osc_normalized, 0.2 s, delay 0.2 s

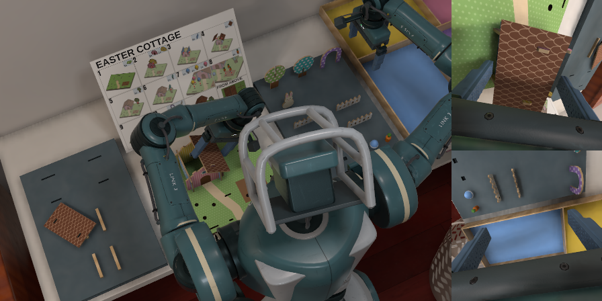R 450 -420 246, 0 0 -100, 100 0 0, 110. L 416 53 102, 0 57 -82, 0 82 57, 92. Base. Camera -360 291 1614, 45 -16 -88, -41 -91 -4

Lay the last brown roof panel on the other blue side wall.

[0.000, 0.000, 0.000, 0.000, 0.000, 0.000, -1.00, 0.000, -0.070, 0.113, 0.000, 0.000, 0.000, -0.78, 0.000, 0.000, 0.000]
